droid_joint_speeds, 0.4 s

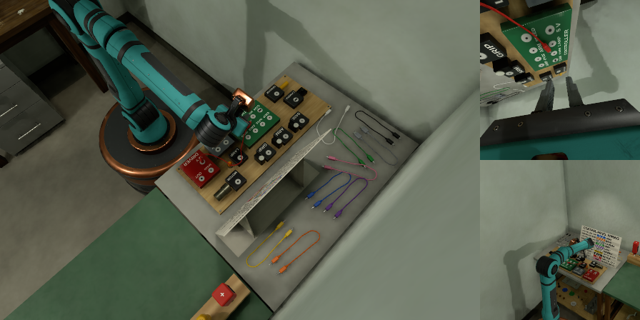R joints -16 0 111 47 86 -98, 533 304 142, -37 65 -66, -93 -31 21, 24. Camera 1059 23 1019, -39 18 -90, 55 84 -7

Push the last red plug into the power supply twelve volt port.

[-0.04, 0.03, 0.01, -0.01, -0.03, -0.52, 0.78]
